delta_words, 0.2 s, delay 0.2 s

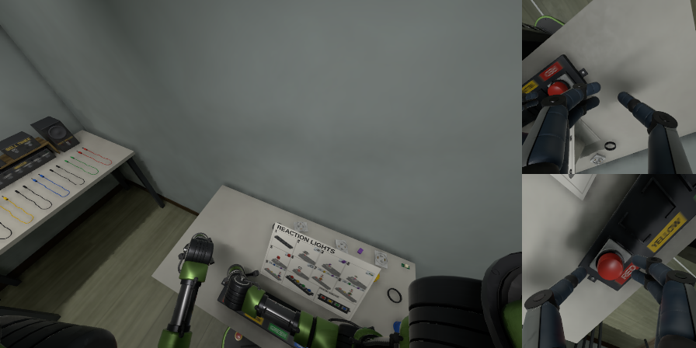R -90 926 186, 1 100 0, 28 -1 -96, 63, tips 0 -40 145, 12 40 146, -12 39 146. L -226 846 277, 0 100 0, -46 0 89, 25, tips 0 21 145, 12 -20 147, -12 -21 147. Base. Camera 1024, 0 75 66, 100 0 0

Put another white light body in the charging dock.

R right 106 up 92 away 34 tipaway 1 cw 22 tipright 1 open 4t500499500i500501500m500503501 L right 1 tipaway 0 close 1t500500500i500500500m500500500 B500500500
